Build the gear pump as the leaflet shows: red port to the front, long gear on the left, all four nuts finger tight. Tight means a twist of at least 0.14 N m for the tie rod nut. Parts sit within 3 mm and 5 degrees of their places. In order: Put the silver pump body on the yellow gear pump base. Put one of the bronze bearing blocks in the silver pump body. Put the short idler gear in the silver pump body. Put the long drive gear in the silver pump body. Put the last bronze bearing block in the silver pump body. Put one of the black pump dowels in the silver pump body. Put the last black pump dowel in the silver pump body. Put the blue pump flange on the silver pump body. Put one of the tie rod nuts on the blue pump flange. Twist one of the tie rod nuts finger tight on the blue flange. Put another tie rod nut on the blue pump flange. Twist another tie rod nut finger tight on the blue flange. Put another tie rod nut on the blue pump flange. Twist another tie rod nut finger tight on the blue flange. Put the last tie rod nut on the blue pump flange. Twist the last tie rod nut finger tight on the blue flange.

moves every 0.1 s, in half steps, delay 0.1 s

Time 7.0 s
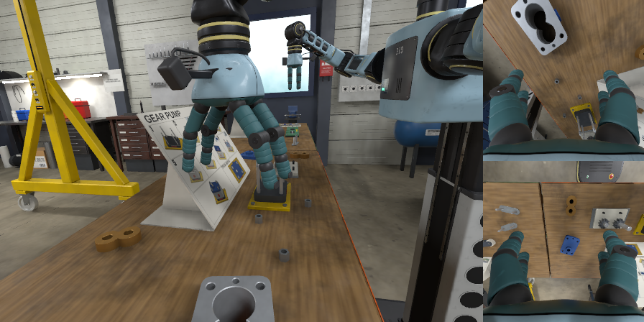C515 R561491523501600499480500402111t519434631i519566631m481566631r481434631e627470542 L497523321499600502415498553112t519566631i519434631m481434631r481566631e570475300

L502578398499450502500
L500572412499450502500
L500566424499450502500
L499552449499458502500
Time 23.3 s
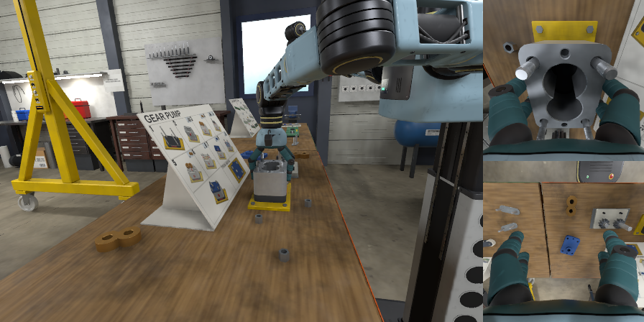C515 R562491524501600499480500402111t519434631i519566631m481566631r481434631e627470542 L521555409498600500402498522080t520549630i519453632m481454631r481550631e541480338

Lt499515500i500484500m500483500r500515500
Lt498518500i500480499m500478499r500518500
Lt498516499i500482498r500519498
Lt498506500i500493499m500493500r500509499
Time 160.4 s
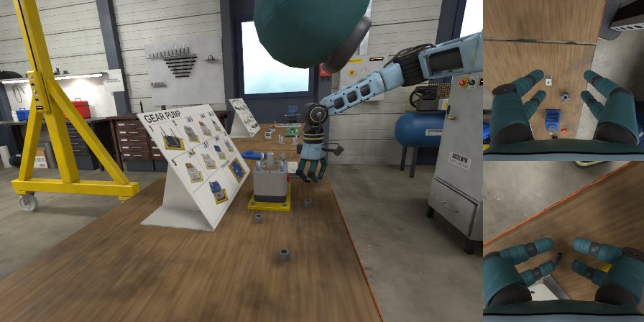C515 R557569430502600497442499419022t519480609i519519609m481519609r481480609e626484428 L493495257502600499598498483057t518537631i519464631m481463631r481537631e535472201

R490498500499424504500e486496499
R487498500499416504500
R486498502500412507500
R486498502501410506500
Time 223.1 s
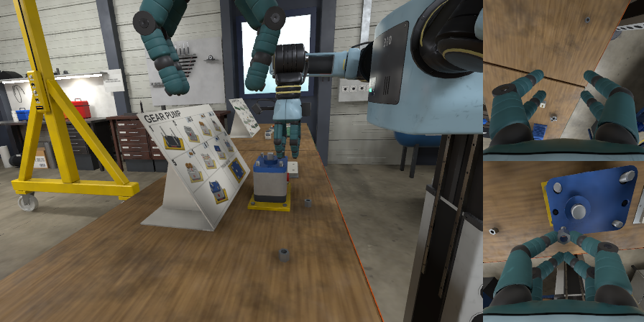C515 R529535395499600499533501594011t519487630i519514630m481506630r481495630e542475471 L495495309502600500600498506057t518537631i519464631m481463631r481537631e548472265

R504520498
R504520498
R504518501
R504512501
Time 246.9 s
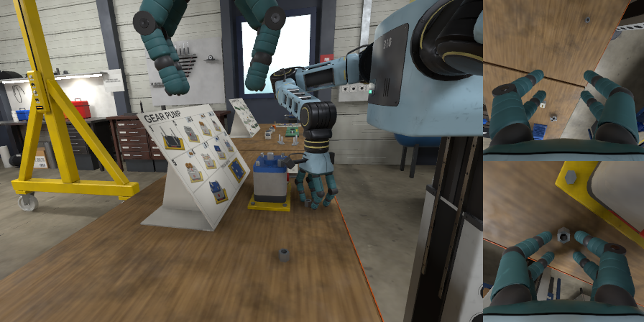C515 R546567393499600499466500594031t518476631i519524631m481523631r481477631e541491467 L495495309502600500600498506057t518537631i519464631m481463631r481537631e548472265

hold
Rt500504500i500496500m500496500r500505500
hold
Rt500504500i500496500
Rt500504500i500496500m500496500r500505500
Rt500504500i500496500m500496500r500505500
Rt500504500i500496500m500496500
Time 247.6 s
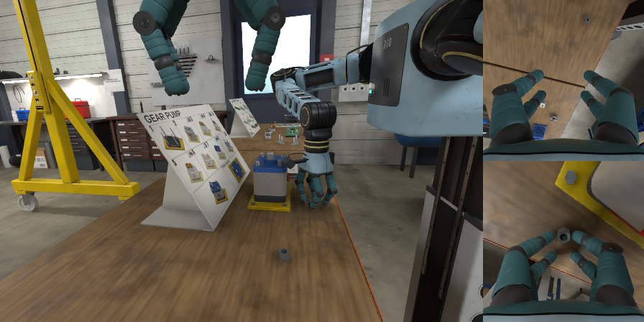C515 R546567393499600499466500594023t518481631i519520631m481519631r481482631e541491467 L495495309502600500600498506057t518537631i519464631m481463631r481537631e548472265

Rt500504500i500496500m500496500r500505500
Rt500504500i500496500m500496500r500505500
Rt500504500i500496500m500496500
Rt500499500i500501500m500496500r500505500
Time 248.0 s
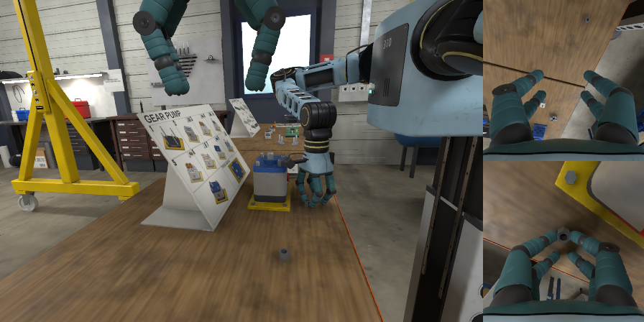C515 R546567393499600499466500594015t518485631i519516631m481515631r481487631e541491467 L495495309502600500600498506057t518537631i519464631m481463631r481537631e548472265

Ri500501500m500496500r500505500
Rm500496500
Rm500496500r500505500
Rt500505498i500491497m500494497r500506497
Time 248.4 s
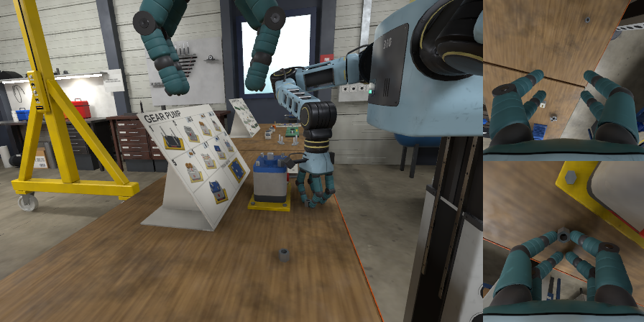C515 R546567393499600499466500594016t518484631i519517631m481510631r481493631e541491467 L495495309502600500600498506057t518537631i519464631m481463631r481537631e548472265

Rt500511496i500483493m500487493r500514492
Rt500499500i500499500m500496500r500502500
Ri500501500m500498501
hold
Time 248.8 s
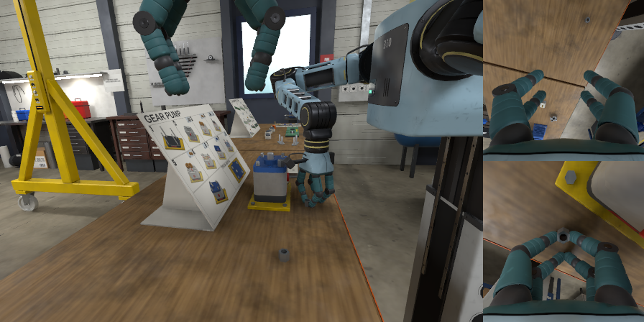C515 R546567393499600499466500594012t518486630i519514631m481507630r481496630e541491467 L495495309502600500600498506057t518537631i519464631m481463631r481537631e548472265

Rt500501500i500498499m500499499r500502499
Rt500507498i500488496m500490495r500511494
Rt500513495i500481492m500482490r500519489
Rt500514494i500478490m500479488r500521487
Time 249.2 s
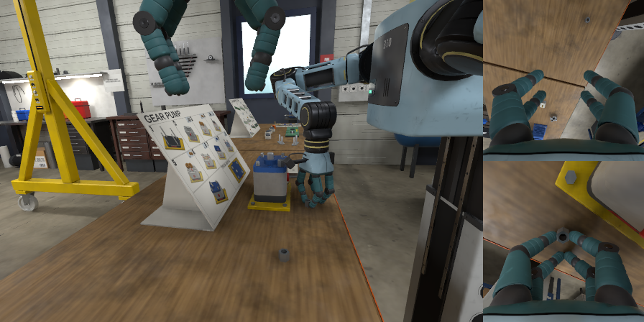C515 R546567393499600499466500594014t518484631i519515630m481508631r481495631e541491467 L495495309502600500600498506057t518537631i519464631m481463631r481537631e548472265

R502498501t500514494r500521488
R503494502
R504488501
R504482501
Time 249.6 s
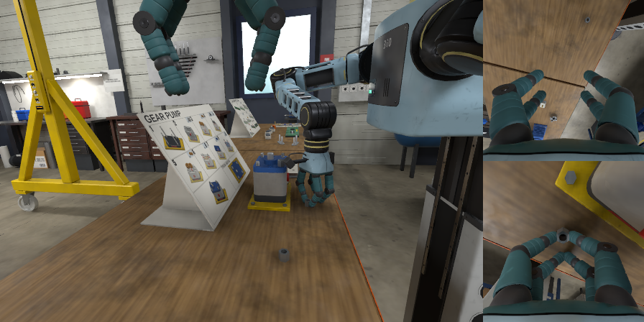C515 R546566393499600499466500594011t518486630i519513630m481507630r481496630e541491467 L495495309502600500600498506057t518537631i519464631m481463631r481537631e548472265

R504480501
R503478502
R503482502
hold
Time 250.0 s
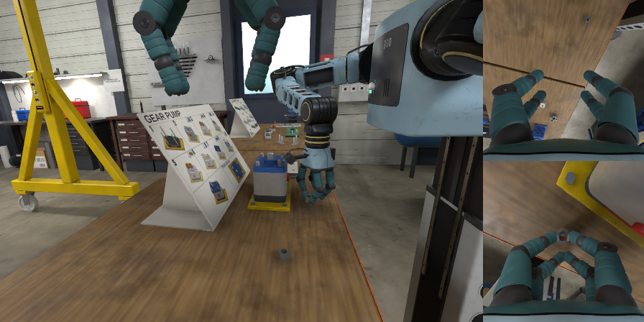C515 R546563393499600499466500594011t518486630i519513630m481507630r481496630e541489467 L495495309502600500600498506057t518537631i519464631m481463631r481537631e548472265

hold
hold
hold
R503486502
R504468505
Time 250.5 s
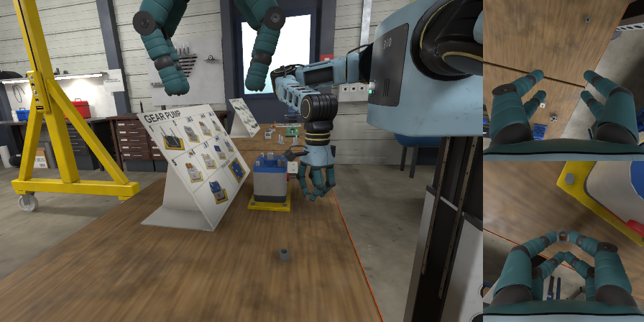C515 R547562393499600499466500594011t518486630i519513630m481507630r481496630e541489467 L495495309502600500600498506057t518537631i519464631m481463631r481537631e548472265

R499438514
R493416525500502500500
R484400541500514500500
R475398556501528498500
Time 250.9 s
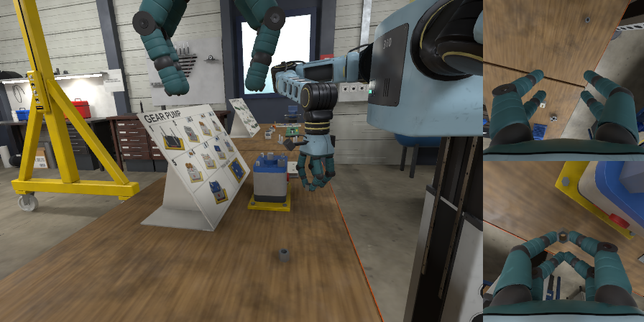C515 R546554394499600499467500594011t518486630i519513630m481507630r481496630e542484470 L495495309502600500600498506057t518537631i519464631m481463631r481537631e548472265

R467404570501536498500
R465414579501536498500
R464428581501532498500e555462570
R466442577503530500500
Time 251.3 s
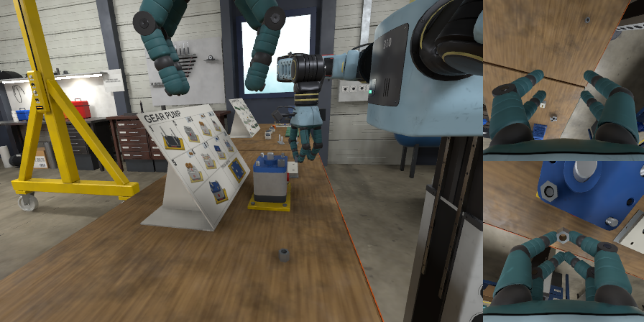C515 R541537405499600499483501599011t518486630i519513630m481507630r481496630e548476482 L495495309502600500600498506057t518537631i519464631m481463631r481537631e548472265

R471460564503528500500
R479478547503526500500
R488500529500518500500
R495518514
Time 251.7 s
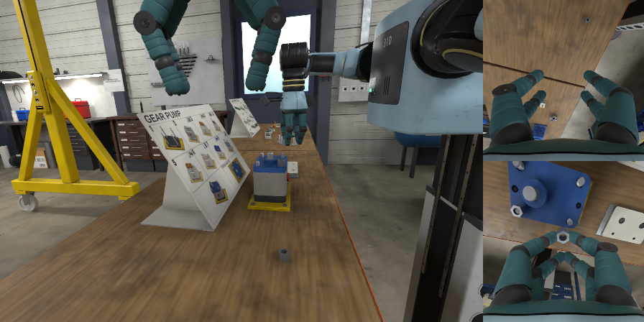C515 R536530416499600500500500600011t518486630i519513630m481507630r481496630e556472490 L495495309502600500600498506057t518537631i519464631m481463631r481537631e548472265

R501528506
R504528505
R505518504
hold
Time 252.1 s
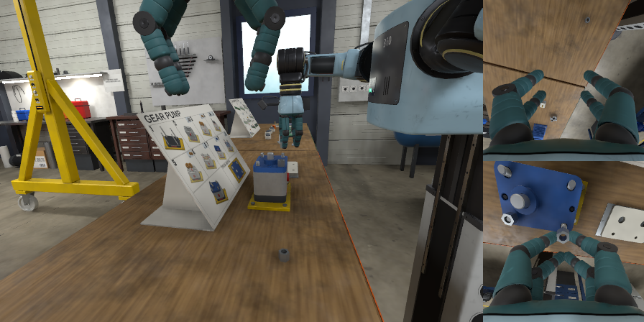C515 R535533418499600500504500600011t518486630i519513630m481507630r481496630e557474492 L495495309502600500600498506057t518537631i519464631m481463631r481537631e548472265

R503502502
hold
R502500501
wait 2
R499502502502500501500
R498506503
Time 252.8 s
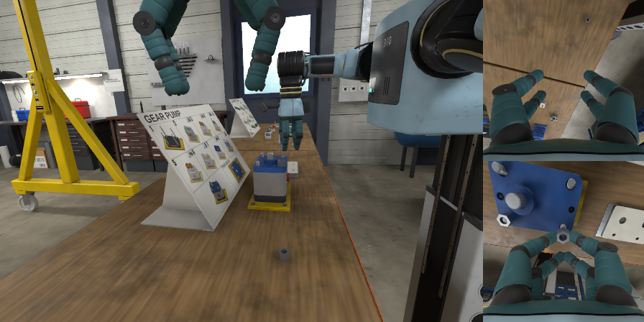C515 R535535418499600500504500600011t518486630i519513630m481507630r481496630e557475492 L495495309502600500600498506057t518537631i519464631m481463631r481537631e548472265

R498506503500500503500
hold
hold
hold
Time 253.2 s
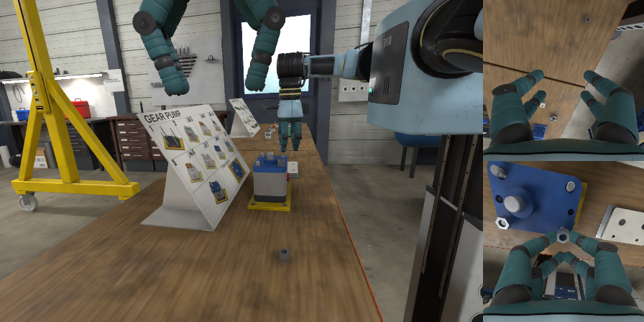C515 R534535418498600500504500600011t518486630i519513630m481507630r481496630e557475492 L495495309502600500600498506057t518537631i519464631m481463631r481537631e548472265

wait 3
R503506500
R503510500
R504516501
R503514502
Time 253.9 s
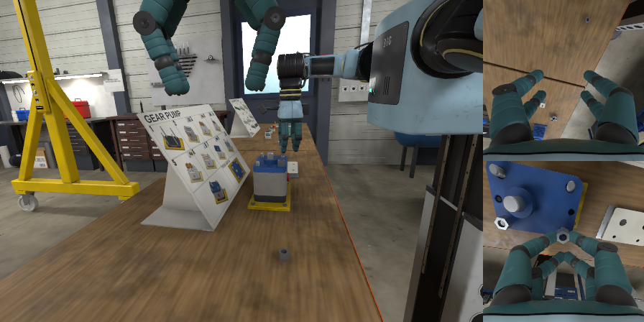C515 R534536418498600500504500600011t518486630i519513630m481507630r481496630e557476492 L495495309502600500600498506057t518537631i519464631m481463631r481537631e548472265

R503510502
hold
hold
hold
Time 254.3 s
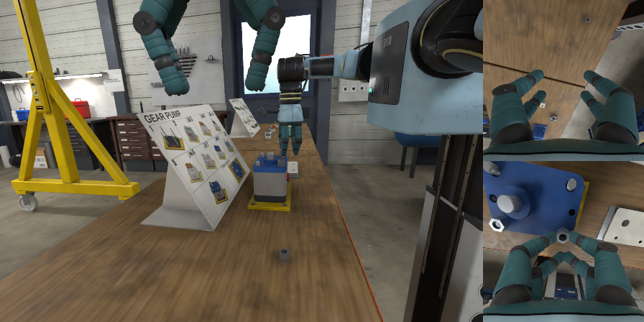C515 R534538418498600500504500600011t518486630i519513630m481507630r481496630e557477492 L495495309502600500600498506057t518537631i519464631m481463631r481537631e548472265

R501500498500520500500
R502500494500542500500
R498500489500570500500
R498500486500586500500
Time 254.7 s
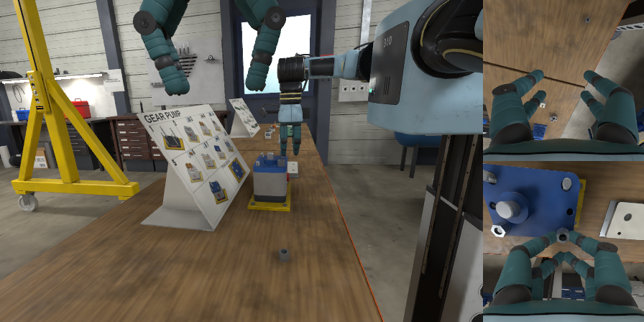C515 R534538418498600501518500598011t518486630i519513630m481507630r481496630e557477491 L495495309502600500600498507057t518537631i519464631m481463631r481537631e548472265

R495500486500598500500e485494483
R494500485500600500500
R493500490500590500500
R493500492500572500500t501512495i500478489
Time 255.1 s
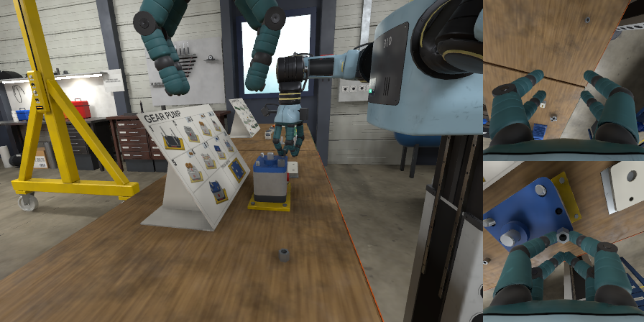C515 R533538416499600502567499574011t518486630i519513630m481507630r481496630e554476489 L495495309502600500600498506057t518537631i519464631m481463631r481537631e548472265

R495500496499546502500
hold
hold
hold
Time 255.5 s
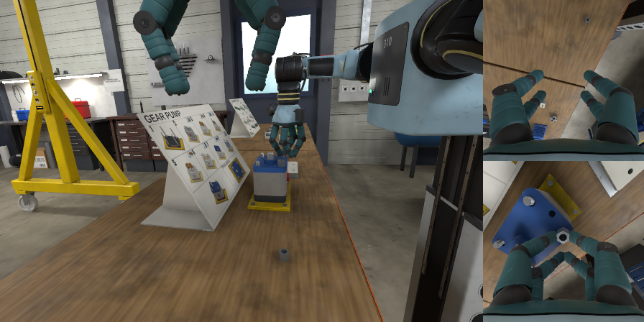C515 R532538415499600502584500554011t519486630i519513630m481507630r481496630e553476488 L495495309502600500600498506057t518537631i519464631m481463631r481537631e548472265

R502498501500500500500
hold
Rt500506498i500489496m500489495r500511495
Rt500501500i500500499m500501500r500501500
R502500501t500498500i500502500m500502500r500498500
Rt500496500i500504500m500504500r500496500
Rt500496500i500503500m500503500r500496500
hold
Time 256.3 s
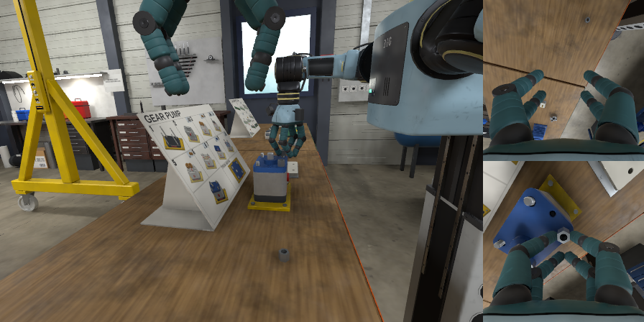C515 R532538415499600502584500554016t519484630i519516631m481509631r481494631e553476488 L495495309502600500600498506057t518537631i519464631m481463631r481537631e548472265

Rt500501500i500501500m500507500r500492500
Rt500501500m500507500r500490500
hold
Rt500499501i500501500m500504500r500494500
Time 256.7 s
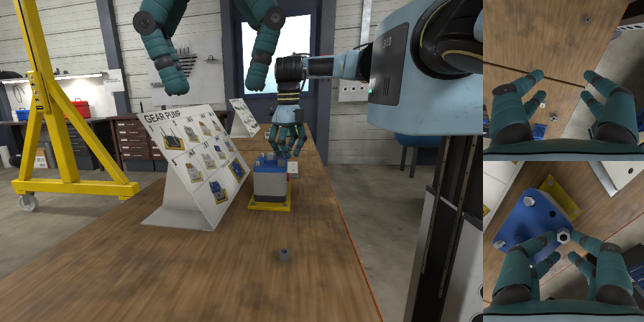C515 R532538415499600502584500554019t519482630i519518631m481516631r481486631e553476488 L495495309502600500600498506057t518537631i519464631m481463631r481537631e548472265

hold
hold
R503498502500488500500
R505496506498466499500
R507494508498446499500
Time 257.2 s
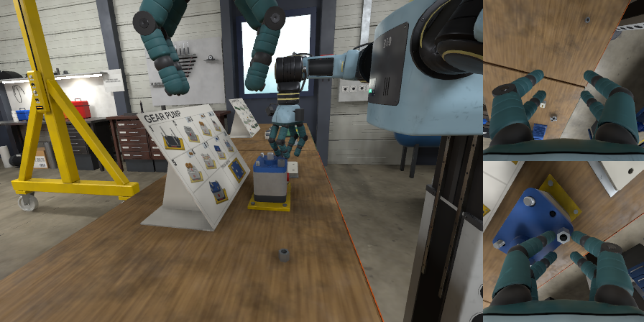C515 R532538415499600502583500555021t519481631i519519631m481519631r481481631e553476488 L495495309502600500600498506057t518537631i519464631m481463631r481537631e548472265

R508494509498436499500
R504496511500444500500
R495498514
R480500507
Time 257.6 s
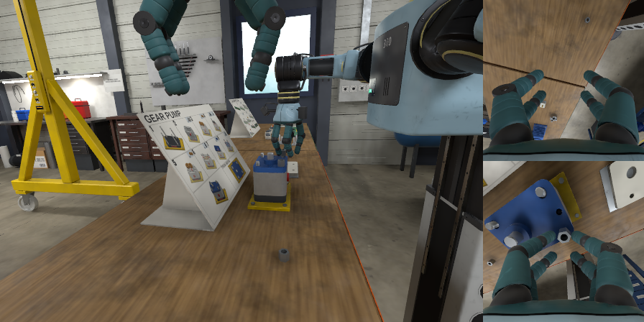C515 R533538416499600501561500579021t519481631i519519631m481519631r481481631e554477489 L495495309502600500600498506057t518537631i519464631m481463631r481537631e548472265

R466500495
R484498475
R523498460
R556498472
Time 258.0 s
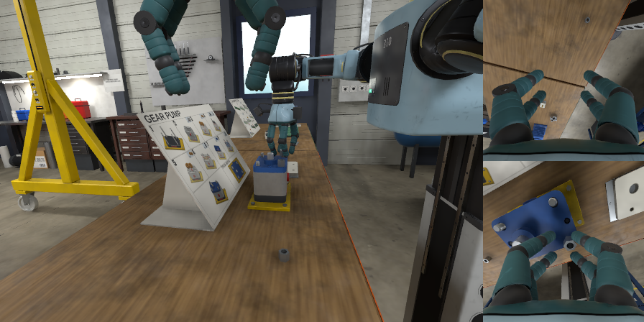C515 R528538415500600501557499582023t519481631i519520631m481519631r481481631e553477487 L495495309502600499600498507057t518537631i519464631m481463631r481537631e548472265

R572498507i500492499e522494527
R543498546i500488498e547494551
R492500567i500494499
R451502548i500499500
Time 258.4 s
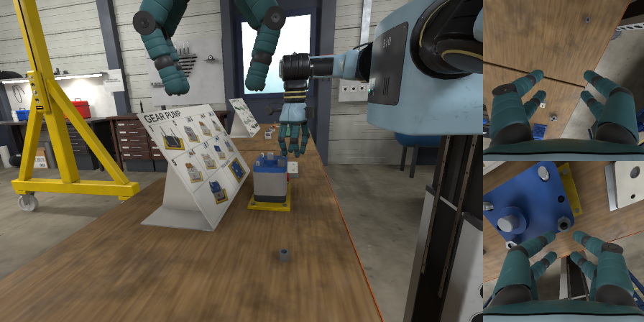C515 R537537415499600501556500583022t519481631i519520631m481519631r481481631e555476489 L495495309502600500600498507057t518537631i519464631m481463631r481537631e549472265

R435502503
R463502466t501508498
R514500443
R556500460t500501500
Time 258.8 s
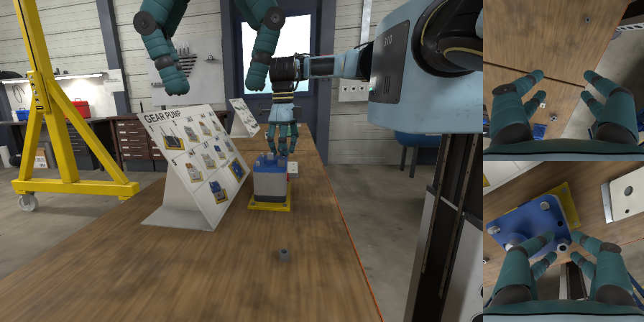C515 R529538418500600501556500583021t519481631i519518631m481519631r481481631e555476489 L495495309503600499600497506057t518537631i519464631m481463631r481537631e548471265

R572500505
R544498541t500499500i500492498
R491500561i500496499
R448500541
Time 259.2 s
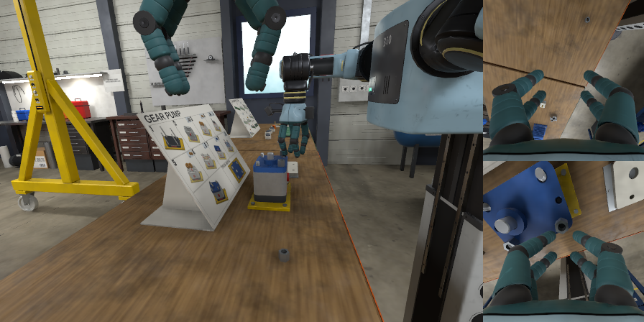C515 R537538416499600501557500582022t519482631i519520631m481519631r481481631e555476490 L495495308502600500600498506057t518537631i519464631m481463631r481537631e549471265

R430502499
R458504466t501509498
R511502443500500500500e457494454
R552498462t500501500e483492482
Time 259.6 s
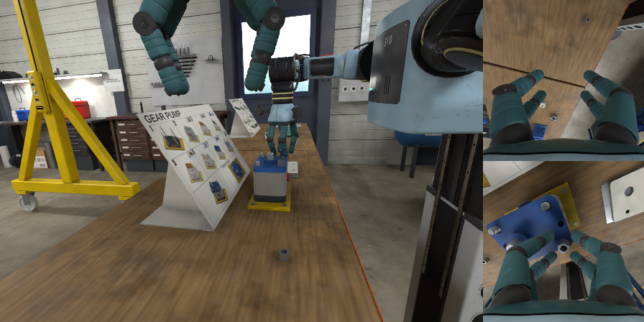C515 R528538418500600501556500583022t519480631i519519631m481519631r481481631e555477489 L494495309503600499600497506057t518537631i519464631m481463631r481537631e548471265

R571498506e520494520
R544498541
R491498561
R448500541
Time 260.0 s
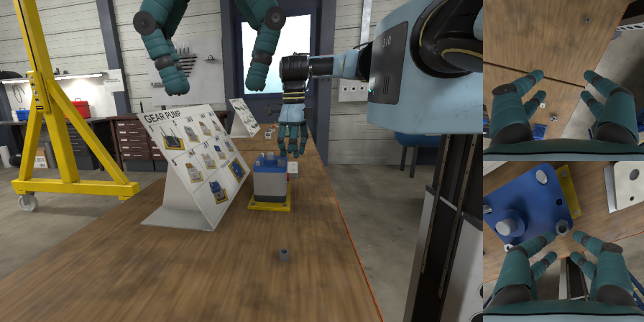C515 R537538416499600501556500583022t519481631i519520631m481519631r481481631e555476490 L495495309502600500600498506057t518537631i519464631m481463631r481537631e549472265

R434500497
R465500461t501508498
R519496439t500502499
R560496458
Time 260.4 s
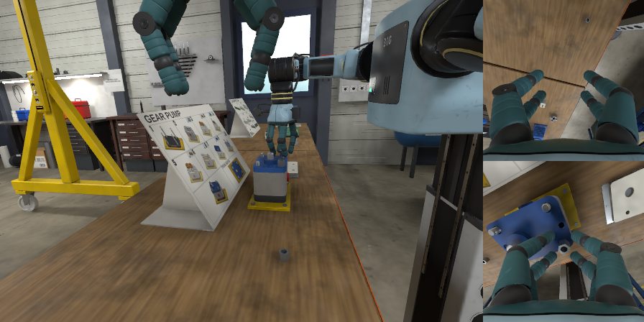C515 R528538418500600501556499583021t519481631i519519631m481519631r481481631e554477489 L494495310503600499600497506057t518537631i519464631m481463631r481537631e548471265

R575496504t500499500
R547496541i500491498
R494498564t500500501
R452500546i500499500e523494523
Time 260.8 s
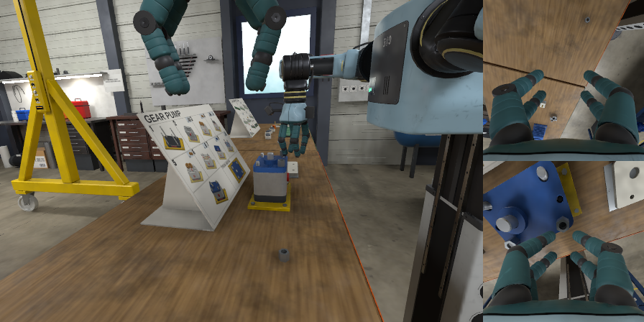C515 R537537415499600501556500583022t519481630i519520631m481519631r481481631e555476490 L495495309502600500600498506057t518537631i519464631m481463631r481537631e549472265

R433502502
R457506467t501509498
R511502443
R554500458t500501499
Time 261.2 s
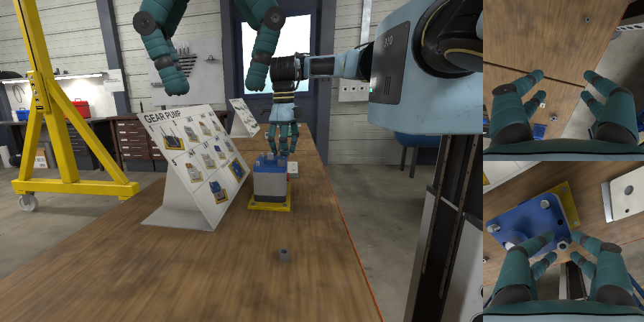C515 R529538418500600501556500583022t519481631i519519631m481519631r481481631e555476489 L495495309503600499600497507057t518537631i519464631m481463631r481537631e548471265

R573498503
R547498541t500499500i500492498
R495500566i500496499
R452504546
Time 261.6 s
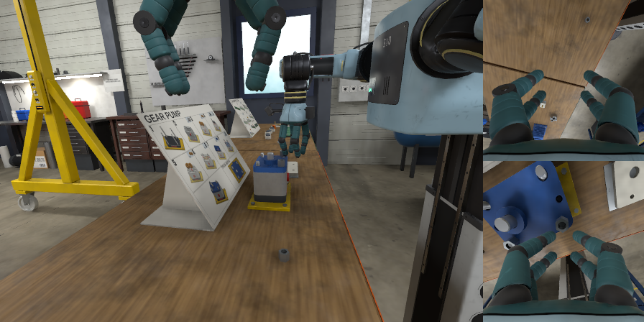C515 R537538415499600501556500583022t519482631i519520632m481519631r481481631e555476490 L495495308502600500600498506057t518537631i519464631m481463631r481537631e549472265

R430506502
R454506468t502510498
R511500443
R557496458t500501500
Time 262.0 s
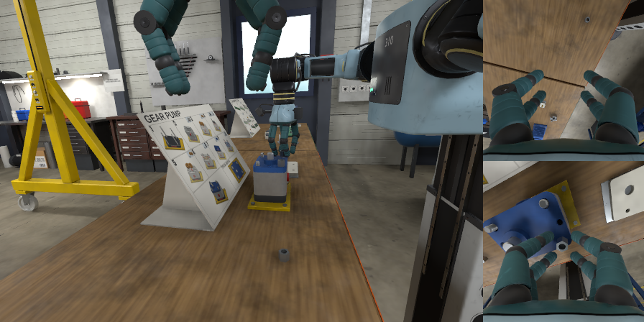C515 R529538418500600501556499583022t518480631i519519631m481519631r481481631e555477490 L495495309503600499600498507057t518537631i519464631m481463631r481537631e548471265

R574496501
R546496538e541494542
R491498564
R449498544i500499500
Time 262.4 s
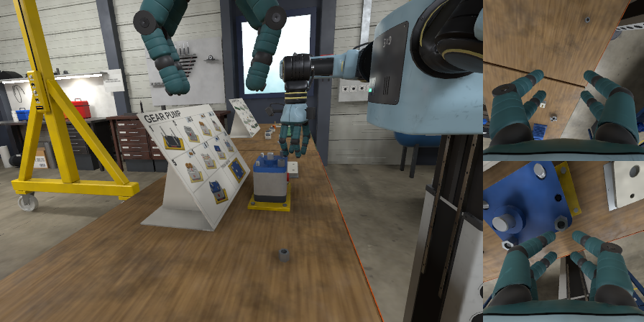C515 R538538415499600501556500583022t518481631i519520631m481519631r481481631e555477490 L495495308502600500600498506057t518537631i519464631m481463631r481537631e549472265

R430498499
R451502465t503509498
R507502445
R552502464t500501500
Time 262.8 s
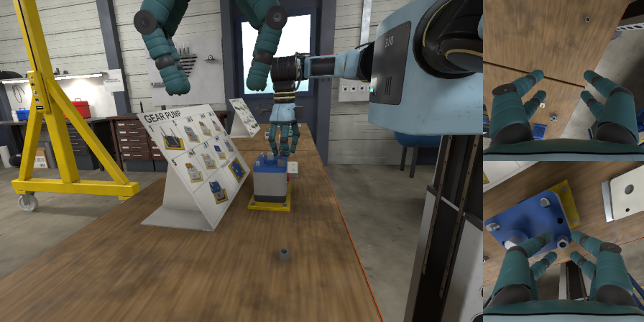C515 R529538417500600501556499583022t518480631i519519631m481519631r481481631e555476489 L495495309503600499600498507057t518537631i519464631m481463631r481537631e548472265

R572500507
R547500541i500492498
R494498561i500496499
R453500542i500499499
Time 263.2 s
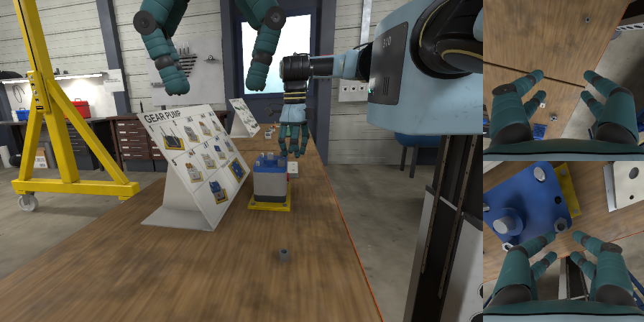C515 R537538416499600501556500583022t518481631i519520632m481519631r481481631e555476490 L495495309502600500600498506057t518537631i519464631m481463631r481537631e549472265

R433500499
R457504464t502510498e455494453
R507502438
R551500456t501501499
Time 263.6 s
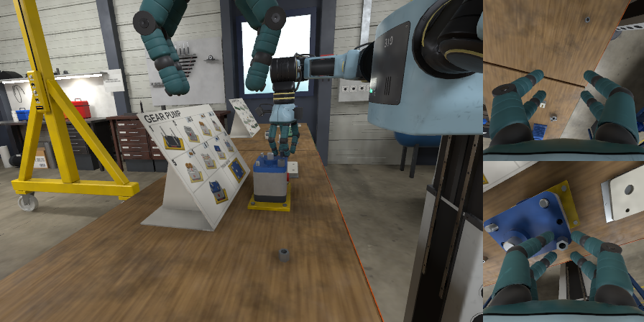C515 R529538418500600501556499583022t518480631i519519631m481519631r481481631e555477489 L495495309503600499600497507057t518537631i519464631m481463631r481537631e548472265

R573500500t500499500i500499500
R548500539i500491499
R493500562
R463500545i500498500
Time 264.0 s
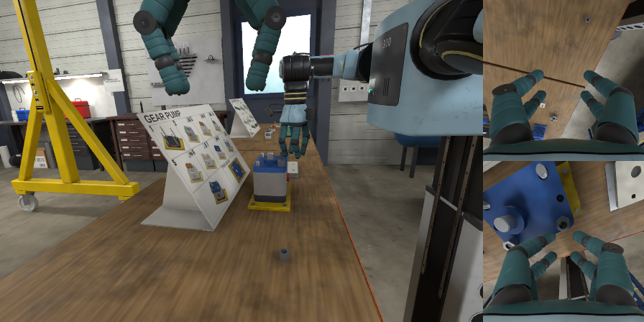C515 R537538415499600501556500583023t519481631i519520631m481519631r481481631e555476489 L495495308502600500600498506057t518537631i519464631m481463631r481537631e549472265

R468500506
R486502482t501509498
Rt501508498
Rt501504499
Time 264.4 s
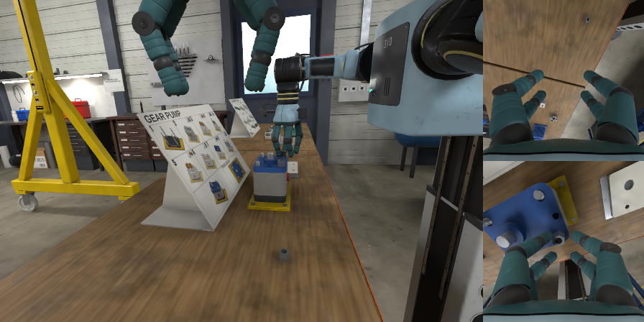C515 R532538418500600501556500583023t518479631i519518631m481519631r481481631e556477491 L494495309503600499600497507057t518537631i519464631m481463631r481537631e548472265

Rt501500500
hold
Rt500498501
hold
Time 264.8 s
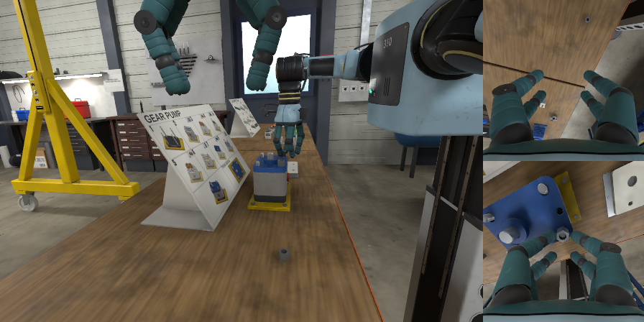C515 R533538416499600501556500583020t519482630i519518631m481519631r481481631e555476489 L495495309502600500600498506057t518537631i519464631m481463631r481537631e548472265

hold
hold
hold
R495500506
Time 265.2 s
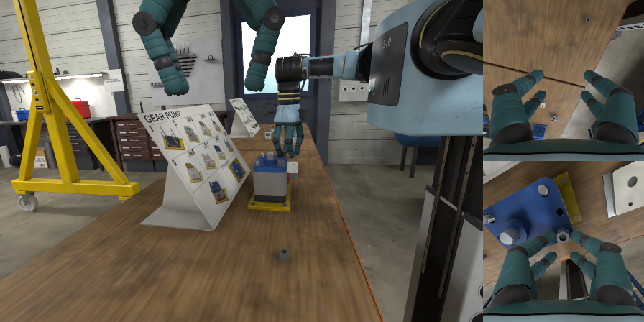C515 R533538416499600501556500583021t519481631i519518631m481519631r481481631e555477489 L495495309502600500600498506057t518537631i519464631m481463631r481537631e548472265

R484500508
R469500501
R467500487
R500500467
